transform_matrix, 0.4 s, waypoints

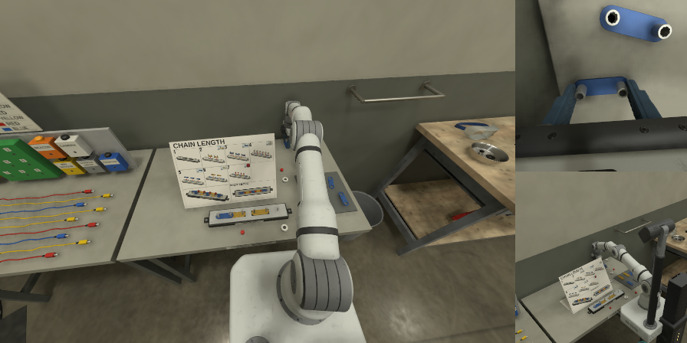R 802 -101 880, 0 0 -100, -100 -7 0, 63. Base. Camera 1 144 1580, 64 -5 -77, -8 -100 0
matrix: 0.067 -0.998 0.001 0.802 -0.998 -0.067 -0.005 -0.101 0.005 -0.001 -1.000 0.880; gripper: 0.063
base: 0.000 0.000 0.000

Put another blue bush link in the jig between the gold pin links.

matrix: 0.067 -0.998 0.002 0.797 -0.998 -0.067 -0.005 -0.101 0.005 -0.002 -1.000 0.910; gripper: 0.054
